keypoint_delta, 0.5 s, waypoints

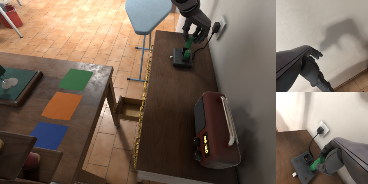R 232 361 535, 0 100 0, 96 0 28, 18, tips 15 30 124, 22 62 126, 5 64 125, -12 56 122, -30 58 109. L 336 214 1161, 0 100 0, -99 0 15, 96, tips 15 12 123, 26 -105 124, 5 -106 125, -16 -106 122, -40 -102 103. Base. Camera 1406, 2 82 57, 100 -2 0

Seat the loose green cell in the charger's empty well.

R516531540514499506486499498t502517495i499490497m500492497r500500500l500500500 L500500500499500499499501499 B500500500
